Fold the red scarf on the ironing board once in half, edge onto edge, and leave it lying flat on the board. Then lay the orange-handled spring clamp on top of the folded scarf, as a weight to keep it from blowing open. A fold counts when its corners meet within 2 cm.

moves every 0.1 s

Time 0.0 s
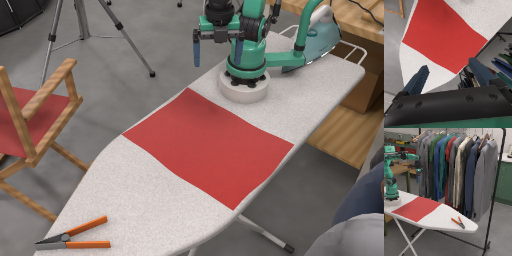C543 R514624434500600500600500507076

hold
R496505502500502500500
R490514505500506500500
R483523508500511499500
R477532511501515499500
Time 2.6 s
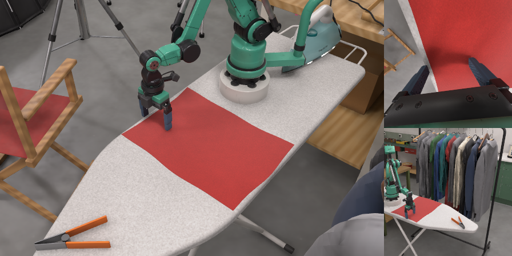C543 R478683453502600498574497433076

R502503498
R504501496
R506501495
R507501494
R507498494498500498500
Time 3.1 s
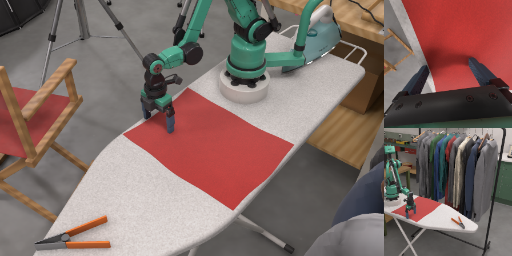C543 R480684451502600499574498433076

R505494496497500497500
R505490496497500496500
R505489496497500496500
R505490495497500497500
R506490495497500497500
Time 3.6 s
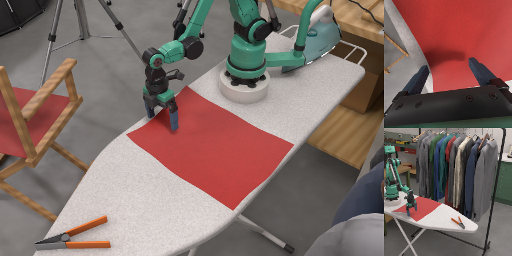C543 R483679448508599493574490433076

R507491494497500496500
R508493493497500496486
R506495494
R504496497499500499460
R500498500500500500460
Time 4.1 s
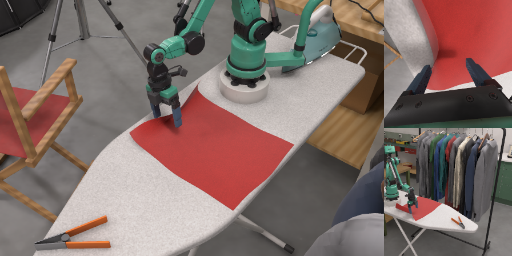C543 R486676445513599489573483434055

R497500503501500502460
R494502505503500504464
R492502506504500505500
R494501505503500504500
hold
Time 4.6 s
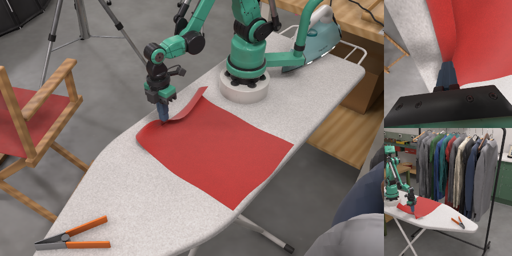C543 R483676448507600494574491433000

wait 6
R500500500500500500534
hold
hold
hold
hold
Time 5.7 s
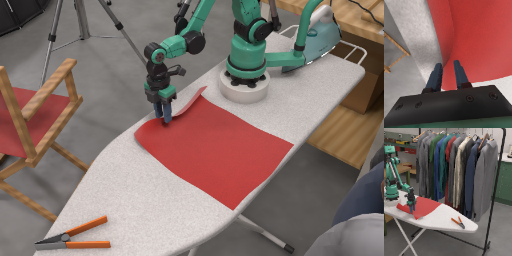C543 R483676448506600494574491433032

hold
R500500500500500500520
R502501499501500500500
R505502496501500501503
R505504495501500502500
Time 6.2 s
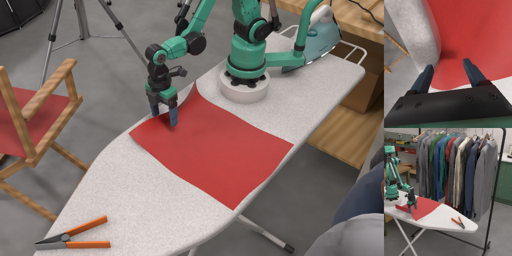C543 R484676447506600495574492433056

R502506498502500502500
R500506500
hold
hold
hold
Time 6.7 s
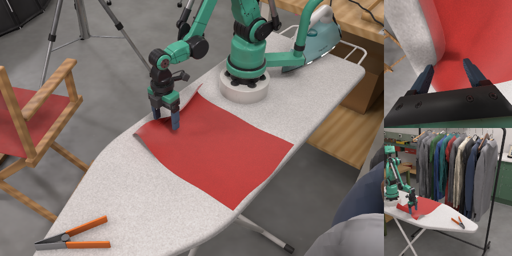C543 R485678447504600496574495433056

hold
hold
hold
hold
hold
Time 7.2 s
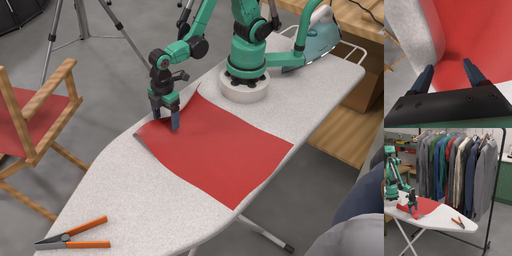C543 R485678447504600496574495433056

hold
hold
hold
hold
hold
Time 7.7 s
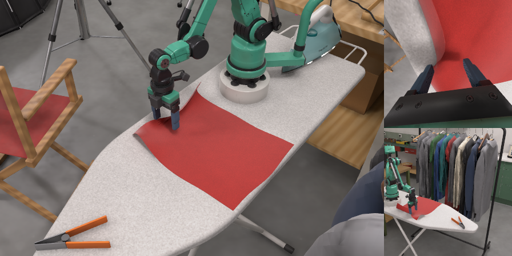C543 R485678447504600496574495433056

hold
R494495505500500501511
R487490511500500501520
R484493514501500501500
R485499513502500501500
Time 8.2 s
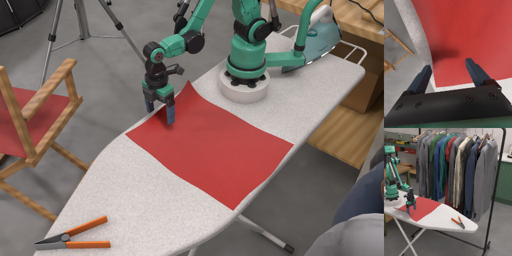C543 R480676451503600497574496433075

R491501508
hold
R499500500
hold
R500500500
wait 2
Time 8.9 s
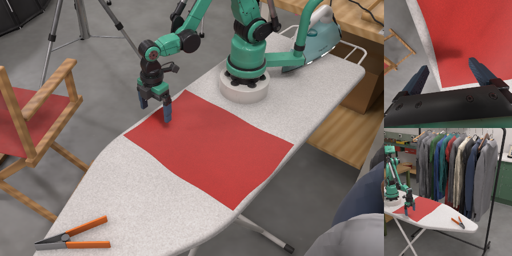C543 R478676453503600498574497433076

R502507499
R503514497
R502516498
R501514499
R503510498
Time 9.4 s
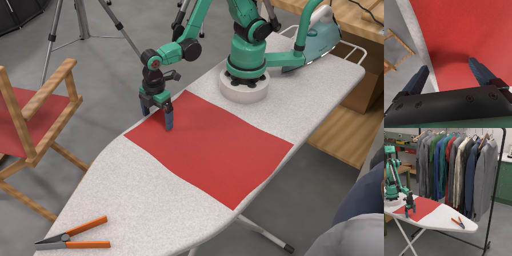C543 R479682452502600498574497433076

R505505496
R505501495
R505499495
R505495496498500499500
R505492496497500497500
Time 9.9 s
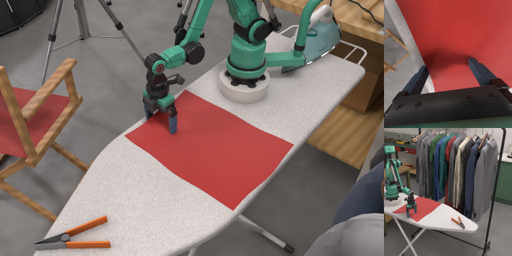C543 R482683449503600497574496433076

R505491495497500496500
R506491495497500496500
R506491495497500497500
R507491494497500497500
R508492494497500496500
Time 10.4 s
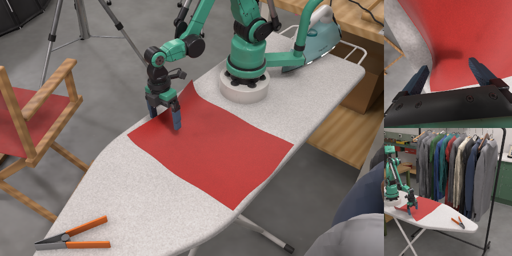C543 R485678447509599491574487434076

R508493494497500496486
R505496495
R502498497500500500460
R498500501501500501460
R495501505502500503460
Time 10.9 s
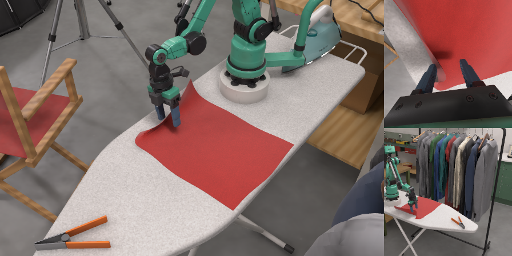C543 R487676445512599489573484434036

R492502507503500504464
R492502507504500505500
R495501504
hold
hold
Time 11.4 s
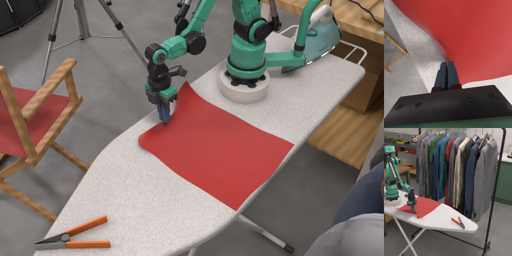C543 R484676447507600494574491433002

hold
hold
hold
hold
hold
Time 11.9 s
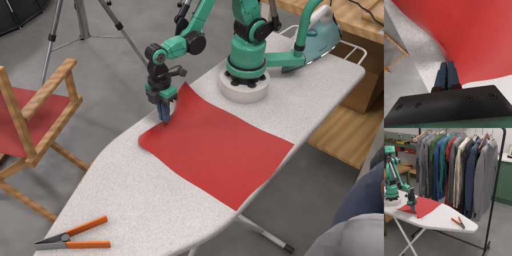C543 R484676447507600494574491434002

hold
hold
hold
R505493496502499503500
R510485492505497505500
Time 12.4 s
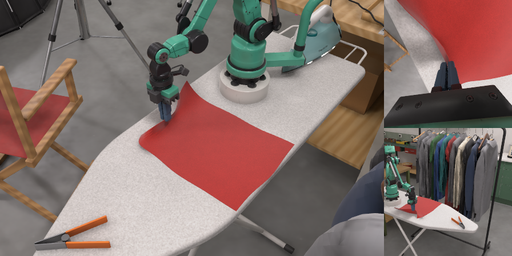C543 R485674446504600496575495434002

R511484490507494508500
R510487491507492511500
R510491492508490512500
R508494493508490512500
R507496494507489512500
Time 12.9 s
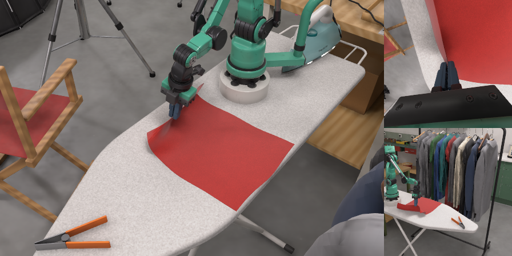C543 R490668441482598510583520449002

R507497494506488512500
R507498494506489512500
R506499495505490511500
R504500497504492508500
R502500498503495505500
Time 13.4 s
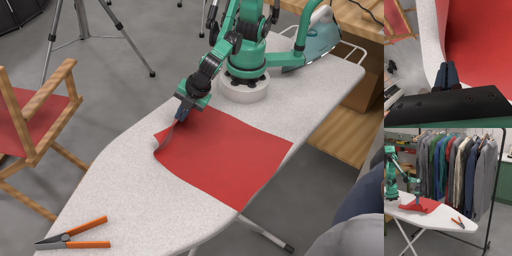C543 R493667439462591514585540467002

R501500499502497503500
hold
R500500500
hold
hold
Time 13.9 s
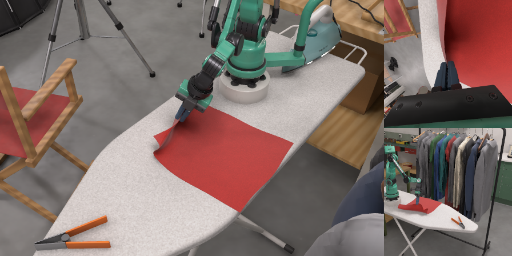C543 R494667439460591515585542470002

hold
hold
hold
hold
hold
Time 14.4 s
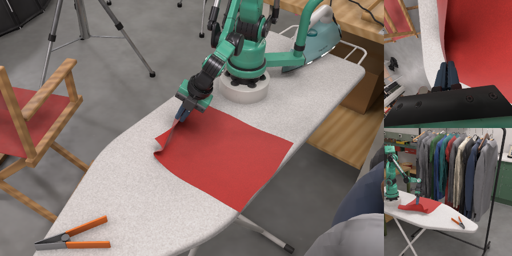C543 R494667439460591515585542469002

hold
hold
hold
hold
hold
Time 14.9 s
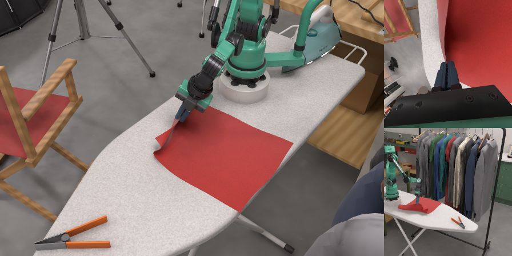C543 R494667439460591515585542469002

hold
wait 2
R502500498500501503500
R504499496500503507500
R506498494501504510500
R508498493501504513500
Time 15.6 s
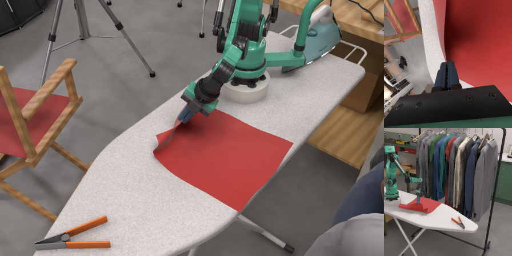C543 R496667437451585518578552466002

R509498493501504514500
R508498493501504513500
R506498494501503510500
R505499496500502506500
R503499498500502503500
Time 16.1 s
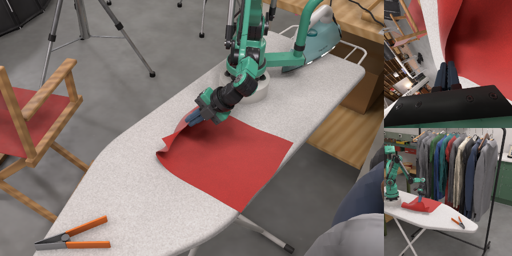C543 R499666434437574522565566463002

hold
hold
hold
hold
hold
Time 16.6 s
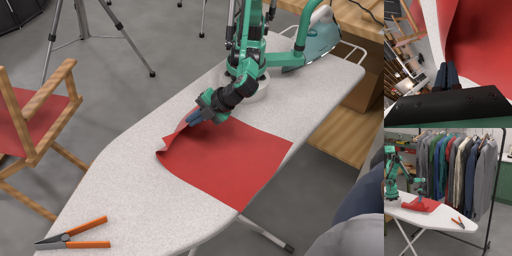C543 R499666433437574523564567462002

hold
hold
hold
hold
hold
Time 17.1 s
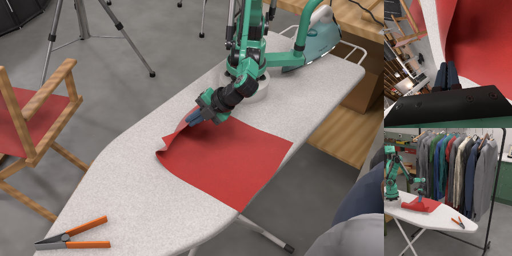C543 R499666434437574523564567462002

hold
R503500499499501498500
R507500497498504495500
R511501494496506492500
R514501492494507489500
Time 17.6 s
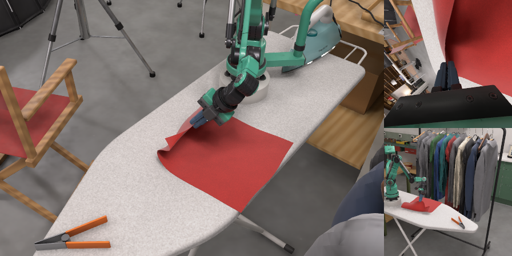C543 R503666432445580523567559455002

R515500490494509487500
R516500489494509487500
R516500489494509487500
R515499488494509486500
R515499487493509486500
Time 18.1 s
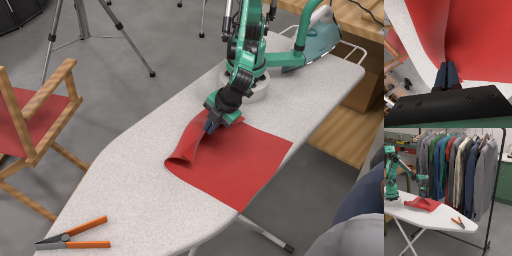C543 R511666425471594520570535438002

R517499486493509487500
R519501484494509487500
R522503481494509487500
R527506477495508489500
R529510474497506491500
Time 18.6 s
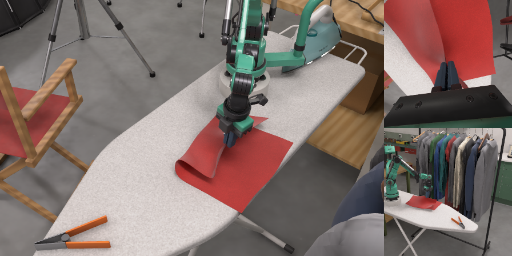C543 R524667414495599512564512424002

R525513476498502495500
R517514482498498499500
R510514488498496501500
R505512492497496502500
R502507496498498502500
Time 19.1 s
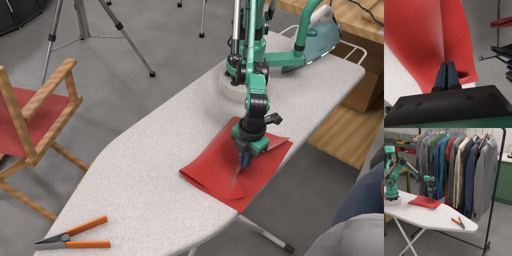C543 R531675406496600508567508426002

hold
R500500500
hold
hold
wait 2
R500497496500498501500
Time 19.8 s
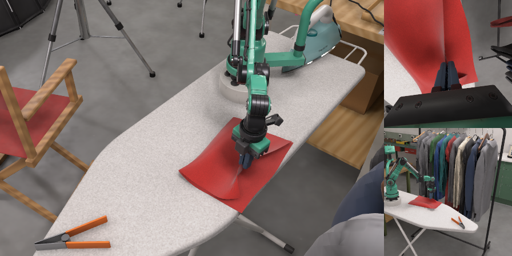C543 R531675406495600508567509426002

R500494493499497502500
R500493493499497502500
R500494494499497502540
R500497496499498502540
R500499498500499501540
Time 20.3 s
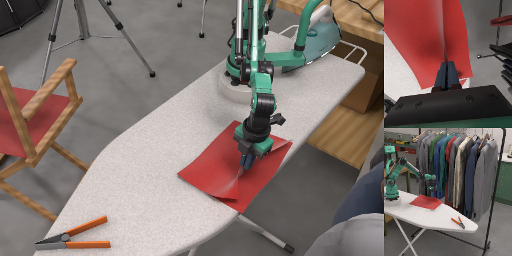C543 R531672403491599506570510429002

R500500500500499500540
R500500500500500500540
R500500500500500500540
R501500500500500500536
hold
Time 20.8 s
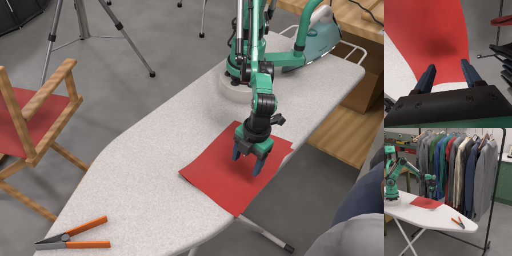C543 R531672403491599506570511430059

R500500500
hold
R500499500
R500492500
R499484500
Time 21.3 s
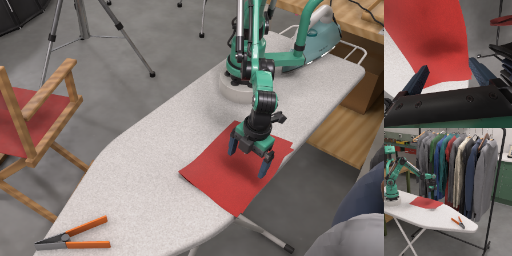C543 R531669403491599506570511430076

R495478497
R491476494
R490481493
R492487494
R496494497
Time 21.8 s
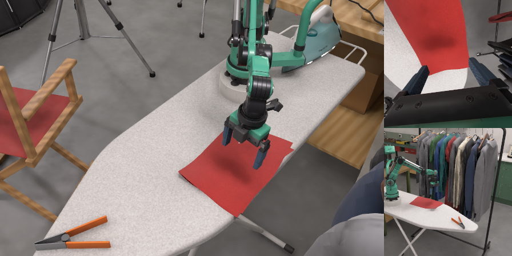C543 R527659400491599506570511430076

hold
hold
R509503506499500499490
R520508514499499498470
R530512521498498497500
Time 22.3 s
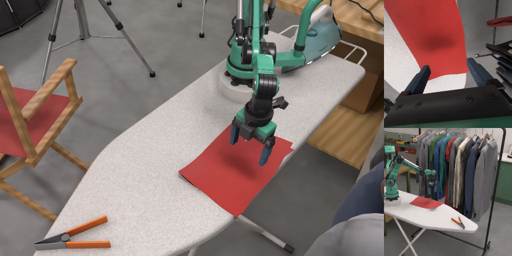C543 R532662404493600505571508430059

R537514526497498496460
R542516528497499495478
R543517529497499495478
R543517530497498495500
R541517528497498495493
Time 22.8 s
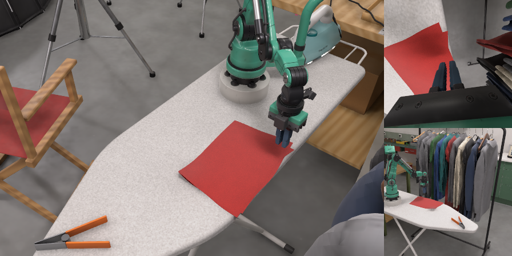C543 R556671419501600498574498433000

R533519522
R524521516499499498500
R517521510
R511518506
R506511503
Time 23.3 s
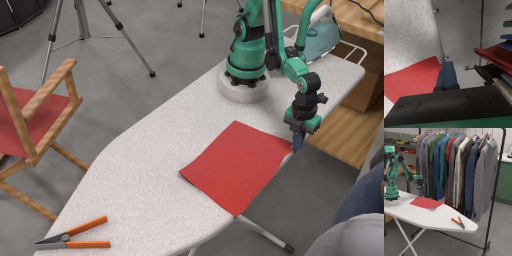C543 R566681426504600496574495433000

hold
hold
hold
R499504499
R499507499
R499506500
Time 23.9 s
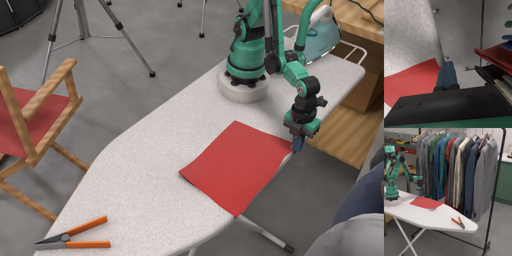C543 R566683426504600496574495433000

R500504500
R500503500
hold
R501502503
R500500500500500500510
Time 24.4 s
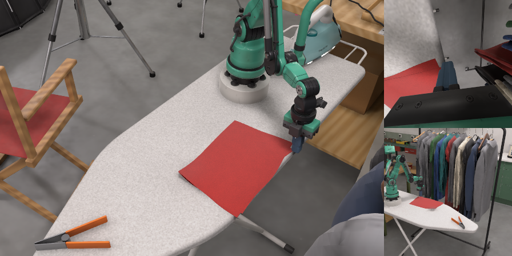C543 R566684426504600496574495433000

R500500500500500500505
hold
R500501500
hold
hold
hold
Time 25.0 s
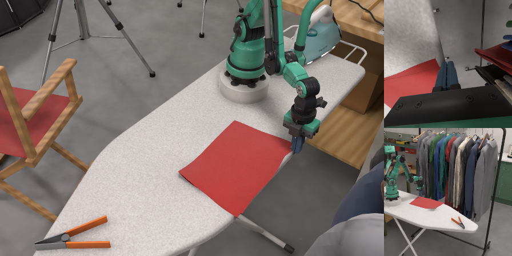C543 R566684426503600496574495433000

hold
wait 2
R500501501
R501501503
R502501506
R502501507
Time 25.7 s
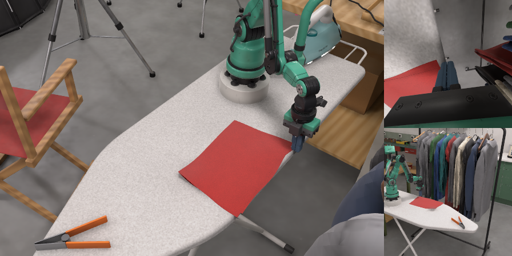C543 R566684427503600496575495434000

R502501507
R502501507
R503501507
R503501507
R502501506
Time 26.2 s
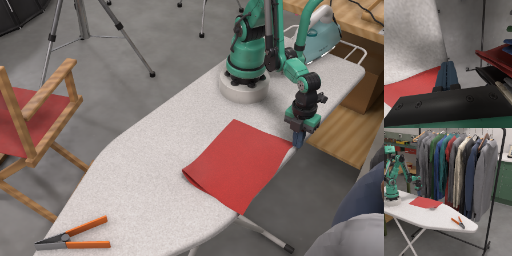C543 R568684430503600496575495434000

R501501504
R500500502
R500495501
R500488500
R496479499
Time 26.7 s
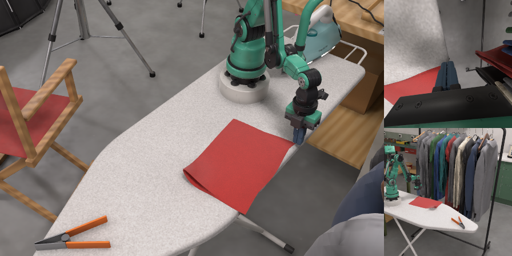C543 R568681431504600496574495433000

R493474497
R495483498
hold
hold
R500500500
R498499499
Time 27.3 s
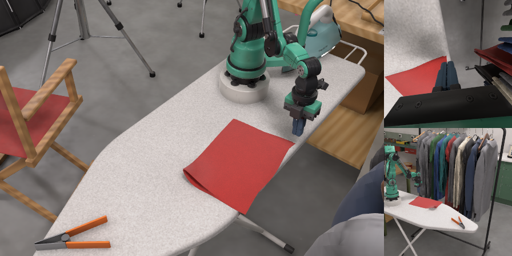C543 R566674431504600496574495433000

R490498496
R479497491
R468495486501500500500
R459493483
R454492481501500501500
